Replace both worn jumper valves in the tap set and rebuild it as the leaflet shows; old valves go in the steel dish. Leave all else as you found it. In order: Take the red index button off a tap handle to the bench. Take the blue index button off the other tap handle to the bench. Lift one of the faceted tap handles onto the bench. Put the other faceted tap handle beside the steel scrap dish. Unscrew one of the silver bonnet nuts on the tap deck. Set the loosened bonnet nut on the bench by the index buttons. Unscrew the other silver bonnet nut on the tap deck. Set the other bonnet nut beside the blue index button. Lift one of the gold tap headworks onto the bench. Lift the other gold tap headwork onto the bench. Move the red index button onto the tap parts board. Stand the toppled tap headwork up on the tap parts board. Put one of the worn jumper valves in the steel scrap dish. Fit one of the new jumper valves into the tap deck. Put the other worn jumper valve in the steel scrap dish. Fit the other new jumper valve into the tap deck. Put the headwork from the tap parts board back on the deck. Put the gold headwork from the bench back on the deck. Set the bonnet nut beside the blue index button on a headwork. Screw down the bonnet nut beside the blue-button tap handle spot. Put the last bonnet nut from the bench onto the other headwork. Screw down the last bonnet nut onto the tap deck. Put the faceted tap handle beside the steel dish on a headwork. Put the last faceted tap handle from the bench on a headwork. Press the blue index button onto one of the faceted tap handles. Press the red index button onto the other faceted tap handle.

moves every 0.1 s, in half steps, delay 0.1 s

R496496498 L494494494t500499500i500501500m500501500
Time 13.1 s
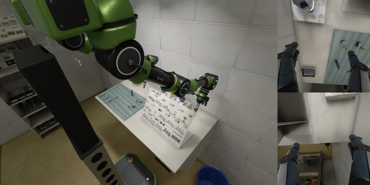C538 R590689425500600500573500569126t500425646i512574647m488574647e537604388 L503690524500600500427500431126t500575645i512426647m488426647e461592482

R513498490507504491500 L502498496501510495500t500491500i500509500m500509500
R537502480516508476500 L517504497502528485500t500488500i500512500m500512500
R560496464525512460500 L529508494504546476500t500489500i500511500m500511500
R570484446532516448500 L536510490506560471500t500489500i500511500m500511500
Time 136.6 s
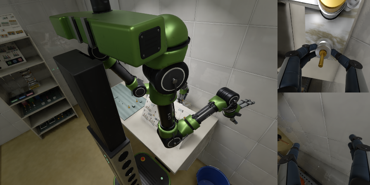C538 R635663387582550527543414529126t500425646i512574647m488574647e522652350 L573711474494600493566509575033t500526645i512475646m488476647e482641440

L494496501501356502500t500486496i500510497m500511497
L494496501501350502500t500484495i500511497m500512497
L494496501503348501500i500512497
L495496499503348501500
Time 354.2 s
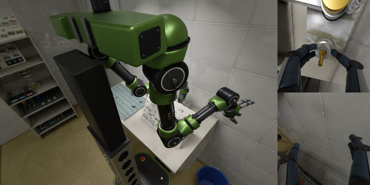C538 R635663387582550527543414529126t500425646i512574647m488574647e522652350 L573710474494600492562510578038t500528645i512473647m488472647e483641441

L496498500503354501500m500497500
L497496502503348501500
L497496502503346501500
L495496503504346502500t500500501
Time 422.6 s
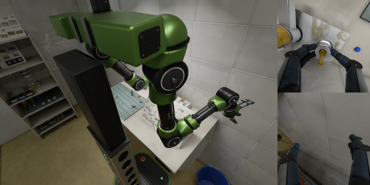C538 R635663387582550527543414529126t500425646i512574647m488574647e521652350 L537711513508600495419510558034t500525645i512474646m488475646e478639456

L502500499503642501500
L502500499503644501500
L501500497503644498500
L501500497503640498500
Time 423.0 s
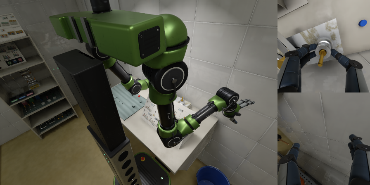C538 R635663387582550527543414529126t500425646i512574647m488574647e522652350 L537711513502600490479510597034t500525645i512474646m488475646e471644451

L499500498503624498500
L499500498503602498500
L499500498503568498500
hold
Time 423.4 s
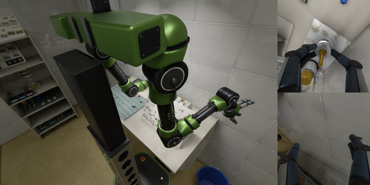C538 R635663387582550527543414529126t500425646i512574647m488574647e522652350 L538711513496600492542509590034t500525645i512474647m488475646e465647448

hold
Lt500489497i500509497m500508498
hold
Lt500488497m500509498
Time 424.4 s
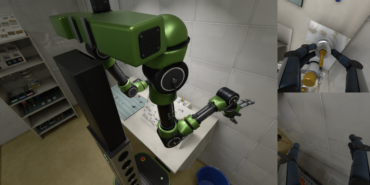C538 R635663387582550527543414529126t500425646i512574647m488574647e522652350 L538711513496600493547508588037t500528645i512473646m488473646e464647448

L496498500497396499500t500503500
L496498500500378500500
L496498500501368502500t500502500
L497498499501364502500m500499500
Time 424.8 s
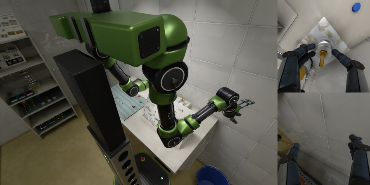C538 R635663387582550527543414529126t500425646i512574647m488574647e522652350 L537711513501600490501510600044t500531645i512469646m488470646e467646449

L498496501501360502500
L496498500501360502500t500501500
L496498500501364502500
L495498499499380503500
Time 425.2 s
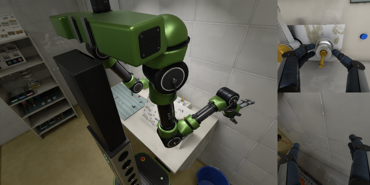C538 R635663387582550527543414529126t500425646i512574647m488574647e522652350 L537711513507599493434510574046t500532645i512469646m488469646e475641453

L495496499499402503500
L495496499498434501500
L497496499
hold
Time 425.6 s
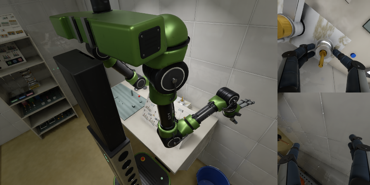C538 R635663387582550527543414529126t500425646i512574647m488574647e521652350 L537711513509600498405509530046t500532645i512469646m488469646e480637458

hold
hold
hold
Lt500496500i500504500m500504500
Lm500505500
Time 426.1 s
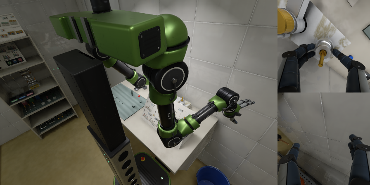C538 R635663387582550527543414529126t500425646i512574647m488574647e521652350 L537711513509600498403509520046t500532645i512469646m488469646e481637459

Lt500496500i500505500
Lt500496500i500504500m500505500
Lt500496500i500504500m500505500
Lt500501500i500505500
Lt500497500i500502500m500502500
Lt500491497i500506498m500506498
Lt500484495i500510497m500510497
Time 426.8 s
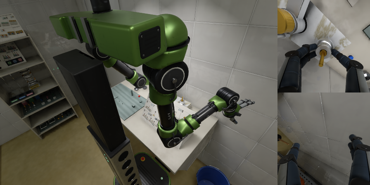C538 R635663387582550527543414529126t500425646i512574647m488574647e521652350 L537710513509600498403509520035t500527645i512475647m488475647e481637459

Lt500483494i500511496m500512496
L497498499500504500500t500484495i500512496m500512496
L497498499501520502500i500512497
L498498501501544502500
L498498501503576501500
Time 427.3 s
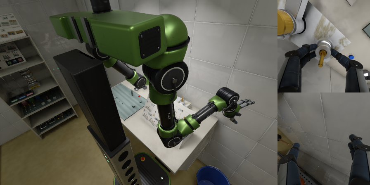C538 R635663387582550527543414529126t500425646i512574647m488574647e521652350 L537711513509600497404509525033t500525644i512475646m488476646e481637459

L499500503502606499500
L499500503502626499500
L499500503501636502500
L501498502503640501500
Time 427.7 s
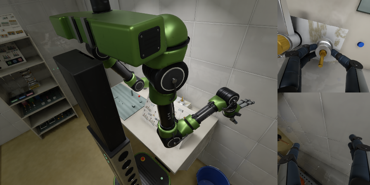C538 R635663387582550527543414529126t500425646i512574647m488574647e521652350 L537711513507600493431510571033t500525644i512475646m488476646e477640455

L501498502503642501500
L500498500502642499500
L500498500502640499500
L500498500502624499500
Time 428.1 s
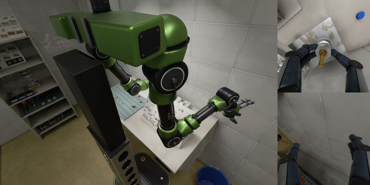C538 R635663387582550527543414529126t500425646i512574647m488574647e522652350 L537711513500600490499510600033t500525644i512475646m488476646e469645450

L500498500503602498500
L498498501503566498500
L498498501
hold
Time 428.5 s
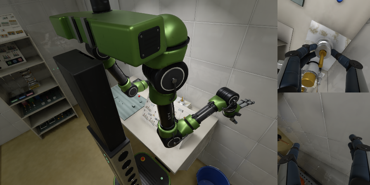C538 R635663387582550527543414529126t500425646i512574647m488574647e522652350 L538711513495600493548509587033t500525644i512475646m488476646e464647448

hold
hold
hold
L498498501500496500500t500489497i500510497m500510497
L498498501500488500500t500496499i500503499m500503499
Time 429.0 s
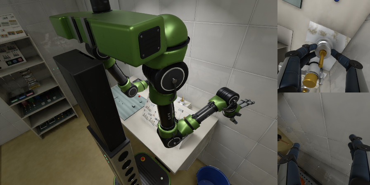C538 R635663387582550527543414529126t500425646i512574647m488574647e522652350 L538711513495600493551508585033t500525644i512475646m488476646e464647448

L498498501500470500500t500501500i500499500m500499500
L497498499500450500500t500502500i500498500m500498500
L496498500500422500500t500504500i500497500m500497500
L495498499500398500500t500504500i500496500m500497500
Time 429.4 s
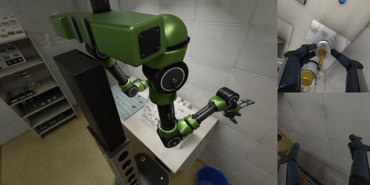C538 R635663387582550527543414529126t500425646i512574647m488574647e522652350 L537711513497600492536509593037t500527645i512473646m488473646e465647448

L496498500500378500500
L496498500502368499500m500498500
L497498499503362501500t500502500m500498500
L496498500503360501500t500502501i500499500
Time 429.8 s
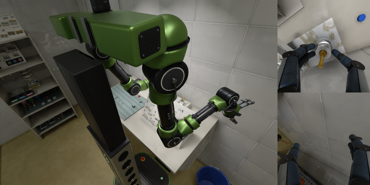C538 R635663387582550527543414529126t500425646i512574647m488574647e522652350 L537711513503600491475510596043t500530645i512470646m488470646e469645450

L496496500501360502500
L496498500501364502500
L495496499501380502500
L495496499499400503500
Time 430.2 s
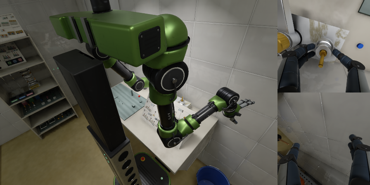C538 R635663387582550527543414529126t500425646i512574647m488574647e522652350 L537711513508600495416509554046t500532646i512469646m488469646e477640455

L495496499498434501500
hold
L497498499500486500500
L499498498
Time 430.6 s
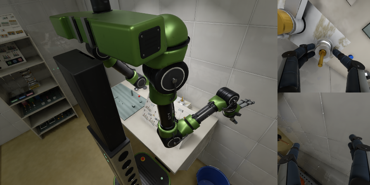C538 R635663387582550527543414529126t500425646i512574647m488574647e521652350 L537711513509600498403509521046t500532646i512469646m488469646e481637459

hold
hold
Lt500496500i500504500m500504500
Lt500495500i500505500m500505500
Lt500495500
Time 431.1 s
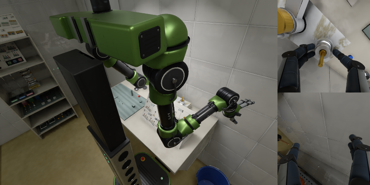C538 R635663387582550527543414529126t500425646i512574647m488574647e521652350 L537711513508600499402509520045t500532646i512469646m488469646e481636459

Lt500495500i500505500m500505500
Lt500495500i500505500m500505500
Lt500499500i500501500m500501500
Lt500493498i500504499m500504499
Lt500487495i500509497m500509497
L497500499500504500500t500483494i500512496m500513496
L498500501500522500500
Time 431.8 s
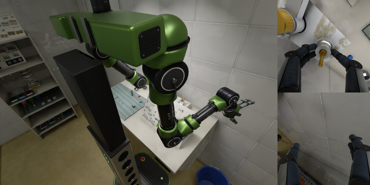C538 R635663387582550527543414529126t500425646i512574647m488574647e521652350 L537711513508600499402509520035t500526645i512474646m488474647e481636459

L500500500500544500500t500484495i500513497m500513497
L500500500500578500500
L501500502500604500500
L501500502500626500500
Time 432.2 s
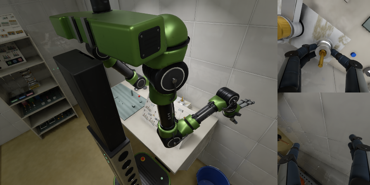C538 R635663387582550527543414529126t500425646i512574647m488574647e521652350 L537711513508600497408509538033t500525645i512475646m488475646e480638458

L501500502500636500500
L502500499502642499500
L502500499502642499500
L502500499502644499500
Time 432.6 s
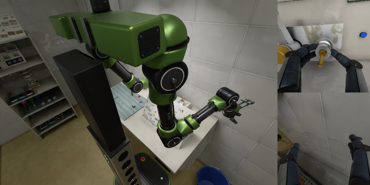C538 R635663387582550527543414529126t500425646i512574647m488574647e522652350 L537711513504600491453510588033t500526645i512475646m488475646e473642452

L502500499502640499500
L502500499503624498500
L502500499503602498500
L500500500502568496500
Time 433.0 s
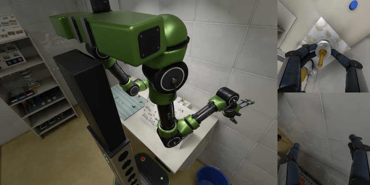C538 R635663387582550527543414529126t500425646i512574647m488574647e522652350 L538711513497599490524510597033t500526645i512475646m488475646e467646449

hold
hold
hold
hold
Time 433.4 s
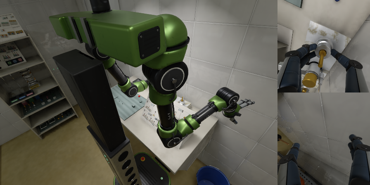C538 R635663387582550527543414529126t500425646i512574647m488574647e522652350 L538711513496600492551509586033t500525645i512475647m488475646e464647448

hold
L499498498500496500500t500488497i500510498m500510498
L497498499500488500500t500496499i500503499m500503499
L497498499500470500500t500501500i500499500m500499500
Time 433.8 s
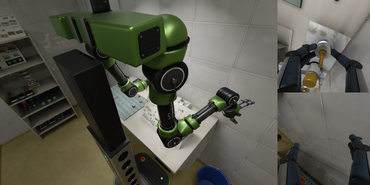C538 R635663387582550527543414529126t500425646i512574647m488574647e522652350 L538711513496600492551509586034t500526645i512475647m488474647e464647448

L497498499500450500500t500502500i500498500m500498500
L497500499500422500500t500503500i500497500m500497500
L497500499500396500500t500504500i500496500m500496500
L496498500501378502500t500505500i500496500
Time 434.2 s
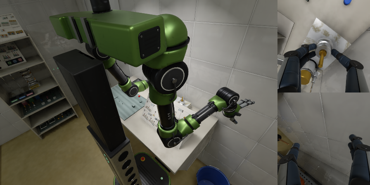C538 R635663387582550527543414529126t500425646i512574647m488574647e522652350 L537711513498600491525509596039t500528645i512472647m488472647e465646448

L496496500501368502500t500504500
L496498500501362502500
L496498500503360501500
L496498500503360501500
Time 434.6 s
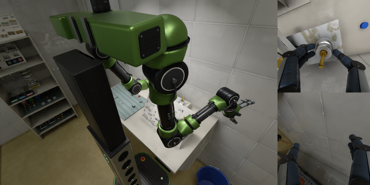C538 R635663387582550527543414529126t500425646i512574647m488574647e522652350 L537711513504599491457510590046t500533645i512469647m488469647e471644451

L496496500501364502500
L495496499499380503500
L496496500499402503500
L496498498499434503500
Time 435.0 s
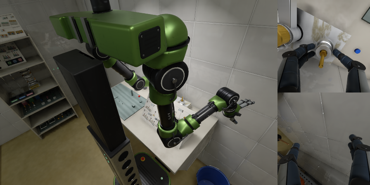C538 R635663387582550527543414529126t500425646i512574647m488574647e522652350 L537711513509600496409510541047t500533645i512469647m488469647e479639457

L497498499
hold
hold
hold
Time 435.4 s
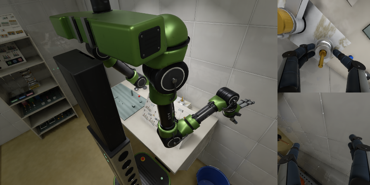C538 R635663387582550527543414529126t500425646i512574647m488574647e521652350 L537711513508600498402509520047t500533645i512469647m488469647e481636459

hold
Lt500496501i500504500m500505500
Li500505500
Lt500495500i500505500m500505500
Lt500494500i500505500m500505500
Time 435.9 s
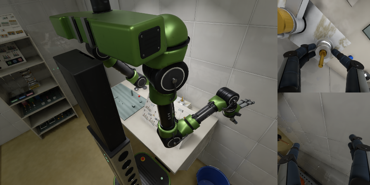C538 R635663387582550527543414529126t500425646i512574647m488574647e521652350 L537711513508600498402509520040t500530646i512472647m488473647e481636459

Lt500494500i500505500m500505500
Lt500499500i500501500m500506500
Lt500496499i500503499m500503499
Lt500490496i500508497m500507497
Lt500483494i500513496m500512496
Lt500483494i500513496m500513496
L497496499500504500500
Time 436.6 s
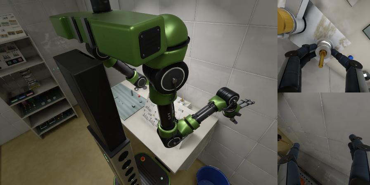C538 R635663387582550527543414529126t500425646i512574647m488574647e521652350 L537711513508600498402509520033t500526645i512475646m488476646e481636459

L497496499502522499500
L498496501502546499500
L498496501502578499500
L500496500500604500500
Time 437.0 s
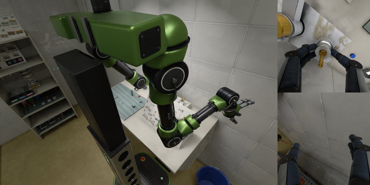C538 R635663387582550527543414529126t500425646i512574647m488574647e521652350 L537711513508600497406509533033t500525645i512475646m488476646e480637458

L500498500500624500500
L501498502502634499500
L501498502502640499500
L500496500502642499500
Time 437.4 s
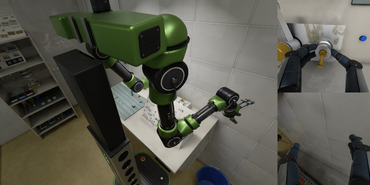C538 R635663387582550527543414529126t500425646i512574647m488574647e521652350 L537711513505600492445510583033t500525645i512475646m488476646e475641454

L500498500502644499500
L500498500503640498500
L500498500503624498500
L500496500503602498500
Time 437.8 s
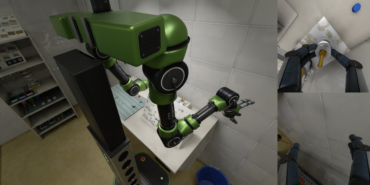C538 R635663387582550527543414529126t500425646i512574647m488574647e521652350 L537711513498599490517510598033t500525645i512475646m488476646e468645449

L500496500503568498500
hold
hold
hold
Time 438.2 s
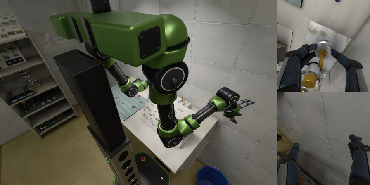C538 R635663387582550527543414529126t500425646i512574647m488574647e522652350 L538711513495600493551508586033t500525645i512475646m488476646e464647448

hold
hold
L498496501499494498500t500489497i500510498m500510498
L498496501499488498500t500496499i500503499m500503499
L498496501499470498500t500501500i500499500m500499500
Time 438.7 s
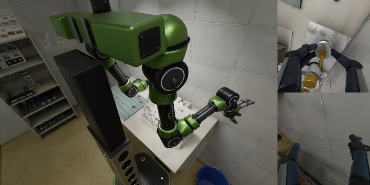C538 R635663387582550527543414529126t500425646i512574647m488574647e522652350 L538711513495600493552508585033t500525645i512475646m488476647e464647448

L497496499500450500500t500502500i500498500m500498500
L497498499500420500500t500503500i500497500m500498500
L496498498500396500500t500504500i500496500m500497500
L495500499500378500500t500505500m500495500
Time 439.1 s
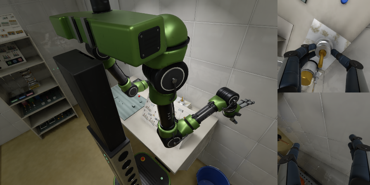C538 R635663387582550527543414529126t500425646i512574647m488574647e522652350 L538711513498600492531509595038t500528645i512472647m488473647e465646448

L496498500500368500500m500496500
L496498500501362502500
L496496500501360502500
L496498500501360502500
